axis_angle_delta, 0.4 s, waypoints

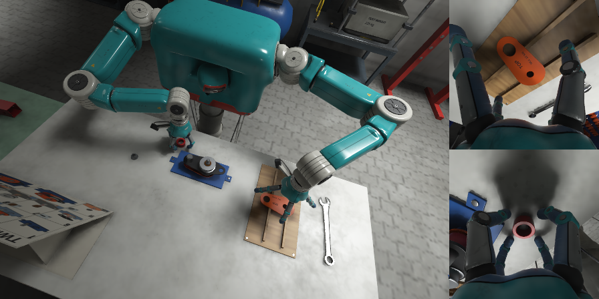R 286 -37 16, 0 0 -100, -97 23 0, 59, tips 0 -36 123, 36 0 123, 0 36 122, -36 0 123. L 410 382 70, 0 0 -100, -100 -7 0, 126, tips 0 73 123, 95 0 110, 0 -72 124, -96 0 109. Base. Camera 731 187 703, -57 -6 -82, -29 95 13

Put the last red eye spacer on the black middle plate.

right gripper: 5.9; thumb: 0.0 0.0 0.0; index: 0.0 0.0 0.0; middle: 0.0 0.0 0.0; ring: 0.0 0.0 0.0
left position: 0.1 0.2 -0.6; rotation: 0.00 0.00 -1.00 6.7; thumb: 0.0 0.0 0.0; index: 0.1 0.0 -0.1; middle: 0.0 0.0 0.0; ring: 0.1 0.0 -0.1
base: 0.0 0.0 0.0
